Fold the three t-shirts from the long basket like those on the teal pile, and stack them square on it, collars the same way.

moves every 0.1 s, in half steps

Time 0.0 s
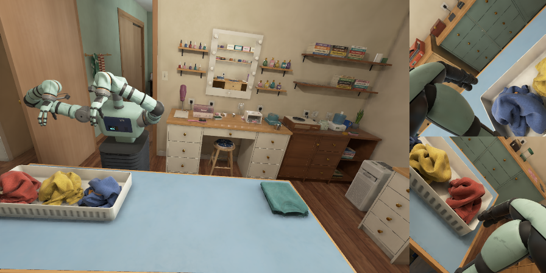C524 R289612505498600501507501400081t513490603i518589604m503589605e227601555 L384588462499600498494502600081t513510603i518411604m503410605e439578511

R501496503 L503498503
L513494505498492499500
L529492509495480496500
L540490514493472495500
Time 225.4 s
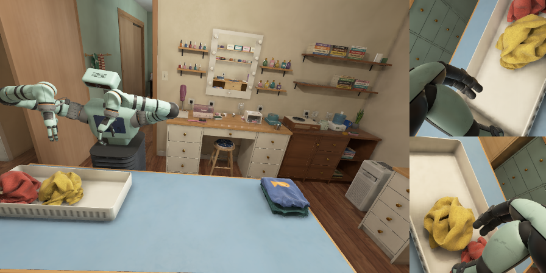C524 R330607456486596522546526415052t512507604i518572605m503572605e259575487 L394609455508597522536476590052t513493604i518428605m503428605e462576501

B499467500
B499471500
B500474500
B500478500
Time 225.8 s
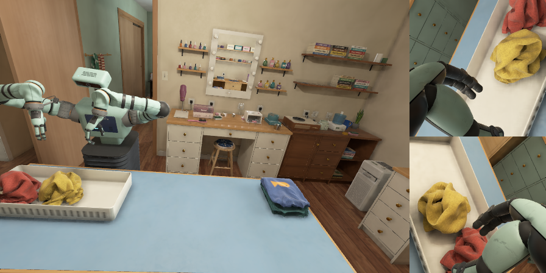C524 R317607456486596522546526415052t512507604i518572605m503572605e245575487 L381609455508597522536477590052t513493604i518428605m503428605e449576500

B499483500
B500487500
B500491500
B500495500
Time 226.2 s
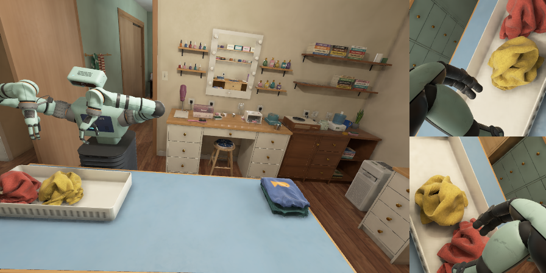C524 R312607456486596522546526415052t512507604i518572605m503572605e239575486 L376609455508597522536476590052t513493604i518428605m503428605e442576500

hold
hold
hold
hold
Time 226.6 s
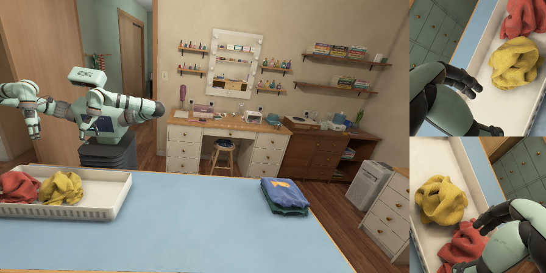C524 R312607456486596522546526415052t512507604i518572605m503572605e239575486 L376609455508597522536476590052t513493604i518428605m503428605e442576500

hold
L484518481496496500500
L470538458490494503500
L465544449490492504500m500501500
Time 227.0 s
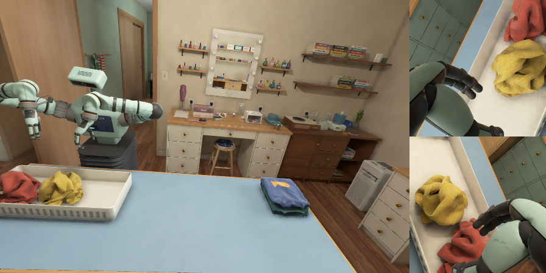C524 R312607456486596522546526415052t512507604i518572605m503572605e239575486 L372615448506598519533480592052t513493604i518428605m503428605e440578496

L465546449488492504500t500499500i500501500
L465546453488492504500
L466544456488492504500
L467544454488492504500
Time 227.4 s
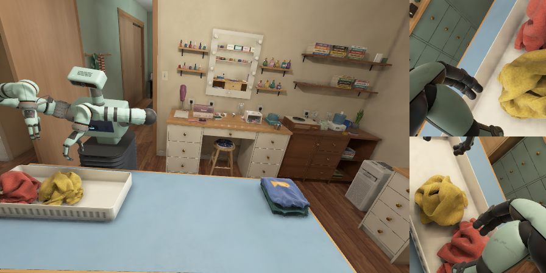C524 R312607456486596522546526415052t512507604i518572605m503572605e239575486 L364625437503599511528488595051t513492604i518429605m503429605e433584489

L466544452488492504500t500499500i500501500m500501500
L466546452486492503500
L466546452486492503500t500498500
L466544450488492504500t500499500
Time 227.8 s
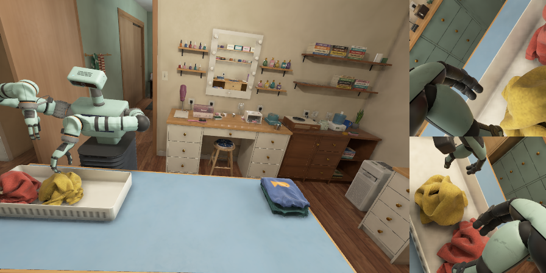C524 R312607456486596522546526415052t512507604i518572605m503572605e239575486 L356636426500600503522497597049t513491604i518430605m503430605e425591482

L469544453488492504500
L481542473
L494540493
L502538501
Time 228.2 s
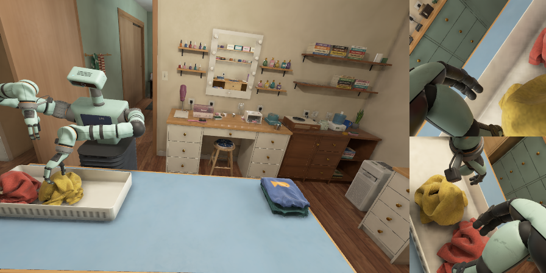C524 R312607456486596522546526415052t512507604i518572605m503572605e239575486 L353646420499600499520501598049t513491604i518430605m503430605e420598479

L502536501497500501500
L502538501
L500538500
L499538502
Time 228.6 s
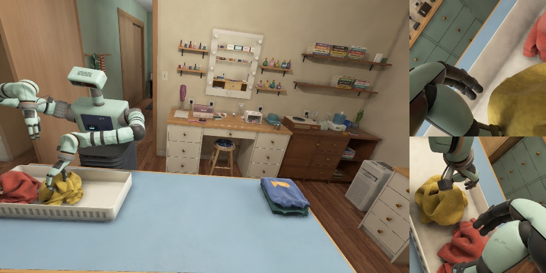C524 R312607456486596522546526415052t512507604i518572605m503572605e239575486 L353655420499600498520502598049t513491604i518430605m503430605e421604478

L501532503
L501518503
hold
L501498503
Lt500497500i500503500m500503500
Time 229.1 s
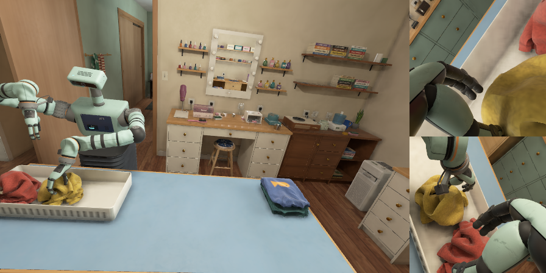C524 R312607456486596522546526415052t512507604i518572605m503572605e239575486 L353659420499600498519502598049t513491604i518430605m503430605e421607478

Lt500496500m500501500
Lt501482498i500512499m500506499
Lt500497500i500503500m500504500
Lt501487498i500509499m500506499
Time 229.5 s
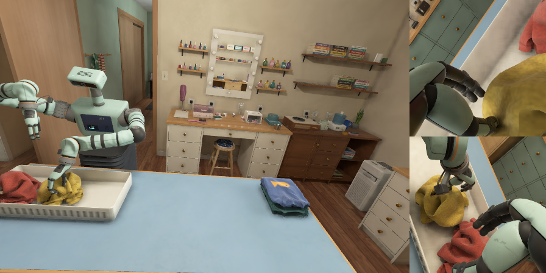C524 R312607456486596522546526415052t512507604i518572605m503572605e239575486 L353659420499600498519502598032t513481604i518438605m503435605e421607478

Lt499506501i500497501m500500501
Lt499502501i500501500m500502500
Lt499502501i500501500m500501500
Lt501490498i500507499m500504499
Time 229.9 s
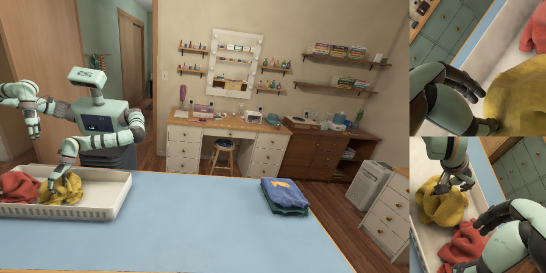C524 R312607456486596522546526415052t512507604i518572605m503572605e239575486 L353659420499600498519502598031t513482604i518440605m503437605e421607478

Lt500498500i500501500m500501500
Lt501490498i500505499m500504499
Lt502478493i499514496m500509498
Lt504465483i499524491m500514496
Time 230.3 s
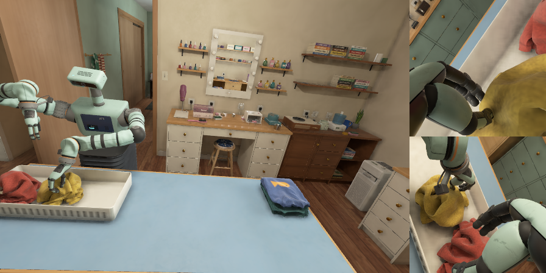C524 R312607456486596522546526415052t512507604i518572605m503572605e239575486 L353659420499600498519502598004t514464600i517451603m503444603e421607478

Lt504470483i499521491m500513496
Lt503479487i499517492m500509497
Lt503478487i498519492m501509498
Lt502477486m501509497
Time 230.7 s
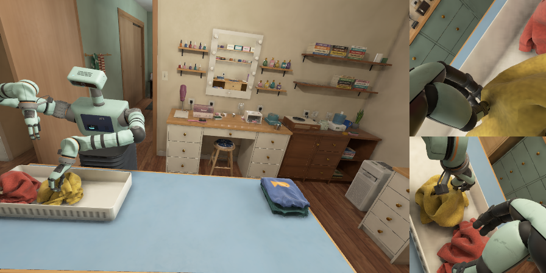C524 R312607456486596522546526415052t512507604i518572605m503572605e239575486 L353659420499600498520502598000t515460600i518452603m504452602e421607478

Lt503476485i497520490m501508497
Lt504475484i499523489m500507498
Lm500506498
Lt504475483i498524488m500504499
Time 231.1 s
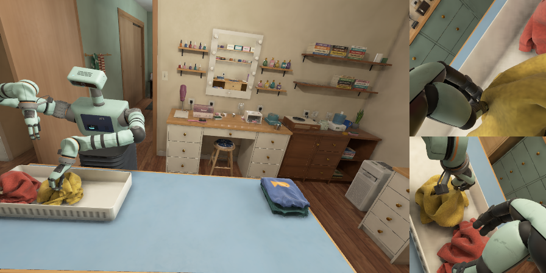C524 R312607456486596522546526415052t512507604i518572605m503572605e239575486 L353659420499600498520502598000t514459600i517452604m504460600e421607478

Lt504474482i499525487m500503499
hold
Lt504473482
Li499526487
L501492503m500501500
L501472503t505473481i499527486m500502500
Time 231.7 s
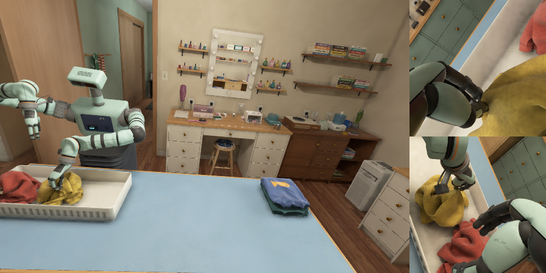C524 R312607456486596522546526415052t512507604i518572605m503572605e239575486 L353658420499600498519502598000t514459601i517451605m504462600e421607478

L503450503t505472480
L505440504t505471480i499528485
L506440507m500502499
L504442506
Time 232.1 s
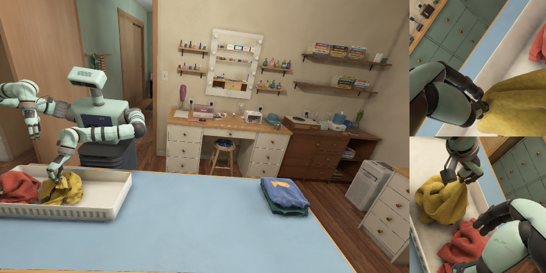C524 R312607456486596522546526415052t512507604i518572605m503572605e239575486 L354645420499600498519502598000t514459601i517451605m504464599e422600479

L505440504
L505440504t505471480
L502444505i498529484
L501464503t505470479
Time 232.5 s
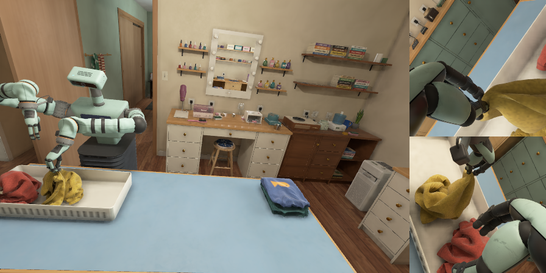C524 R312607456486596522546526415052t512507604i518572605m503572605e239575486 L355634421499600498520502598000t514459601i518451605m504465599e422593480

L501486503
hold
hold
Li497530484
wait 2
Lt504469478m500501500
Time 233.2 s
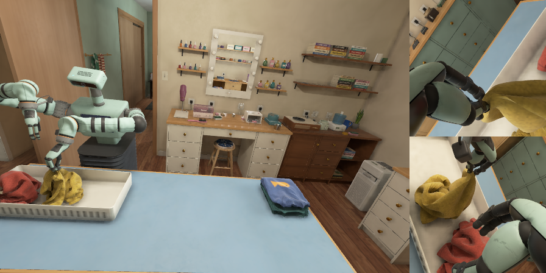C524 R312607456486596522546526415052t512507604i518572605m503572605e239575486 L355633421499600498520502598000t514459602i518451606m504465599e422593480

Li497530483
hold
L505480504
L510452508496498500500m500501500
L512432513493496501500
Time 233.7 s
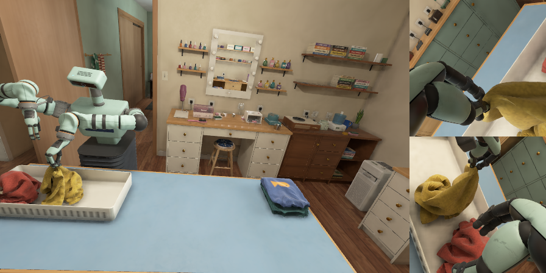C524 R312607455486596522546526415052t512507604i518572605m503572605e239575486 L356627421498600496518504598000t514459602i518451606m504466599e423590481

L514426514493496501500i497531483
L516428515494498500500
L516428515496498500500
L514426514495496502500t505468478
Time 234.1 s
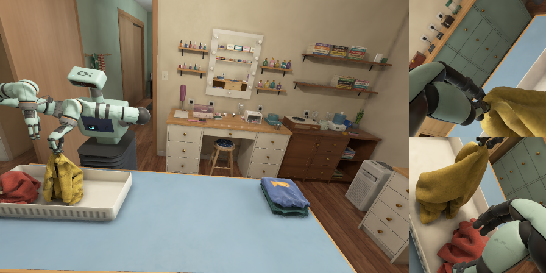C524 R312607456486596522546526415052t512507604i518572605m503572605e239575486 L359611424498600491516509598000t514459602i518451606m504466599e425582485

L514426514493496501500t505468477
L514428514494498500500
L514428514494498500500i497532482m500501500
L514428514493496501500
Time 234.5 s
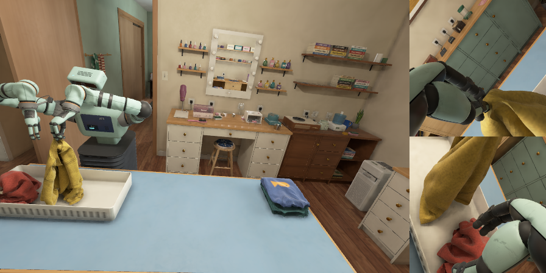C524 R312607456486596522546526415052t512507604i518572605m503572605e239575486 L362595427497599486514514598000t514459602i518451606m504466599e426575489

L514428514493496501500t505468477
L514426514494496500500
L514428514494496500500t505467477
L513430520493498501500
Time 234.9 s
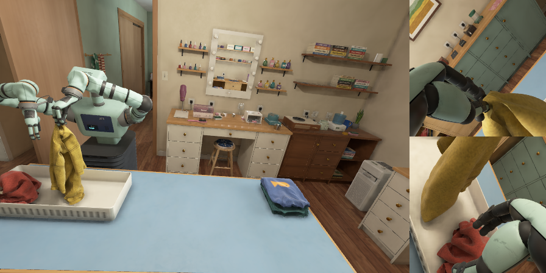C524 R312607456486596522546526415052t512507604i518572605m503572605e239575486 L365580429497598481511519598000t514459602i518451607m504467599e426568493

L515434532493500501500
L516438541493500501500i497533482
L517438544491500501500m500501499
L515438543492500499500
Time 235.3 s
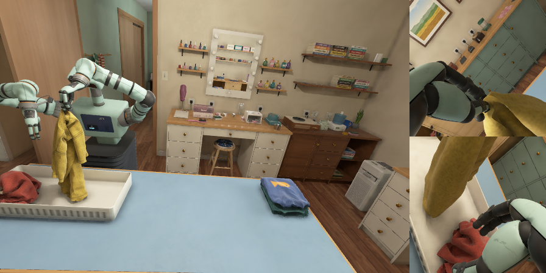C524 R312607456486596522546526415052t512507604i518572605m503572605e239575486 L369566437496597475511525596000t514459603i518451607m504467599e429563499

L515438543494500500500t505467476
L516438541493500501500i497534481
L516438541493500501500
L516438541493500501500
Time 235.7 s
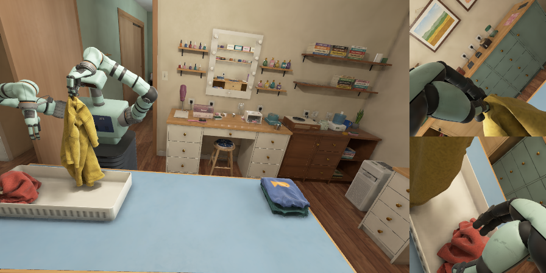C524 R312607456486596522546526415052t512507604i518572605m503572605e239575486 L372553446496595470511530595000t514459603i518451607m504467599e430557505

L518438542493498501500
L517438544494498500500
L515438543492500499500
L511452532
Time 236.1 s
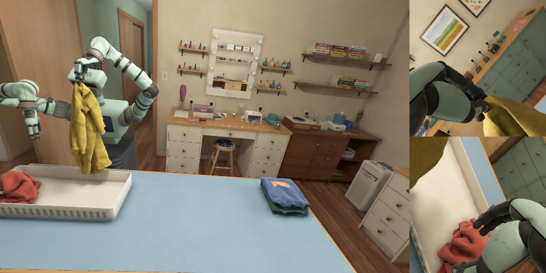C524 R312607456486596522546526415052t512507604i518572605m503572605e239575486 L376539454495594465510535593000t514459603i518451607m504467599e431552511

L504478517497500501500
hold
L502498501
hold
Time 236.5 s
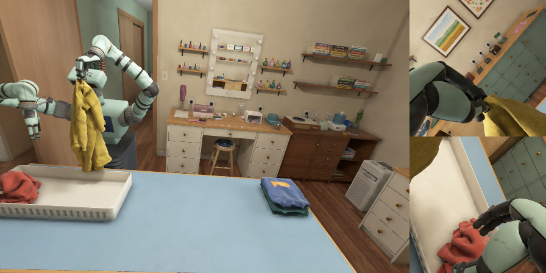C524 R312607455486596522546526415052t512507604i518572605m503572605e239575486 L376538455495593464510536593000t514459603i518451607m504467599e431551512

hold
hold
hold
L499496504
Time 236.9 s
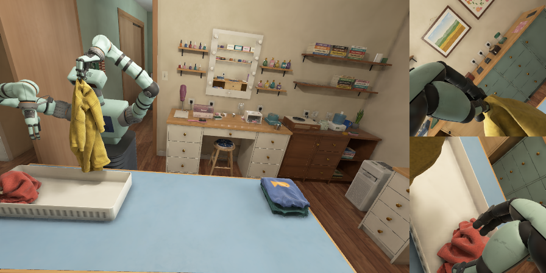C524 R312607456486596522546526415052t512507604i518572605m503572605e239575486 L376538455495593464510536593000t514459603i518451607m504467599e431551512

hold
hold
hold
hold
